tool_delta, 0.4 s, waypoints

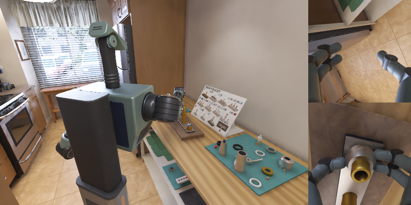R 184 596 1138, 0 100 1, 87 -1 49, 40, tips 0 -28 130, 12 29 130, -12 28 130. L -313 702 1125, 17 72 68, -22 70 -68, 60, tips 0 39 145, 12 -38 147, -12 -38 146. Base. Camera 1498, -2 37 93, 100 5 0

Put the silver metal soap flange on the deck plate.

R500500500500500500513t500492504i500507505m500507504 L500500500500500500500t500500500i500500500m500500500 B500500500
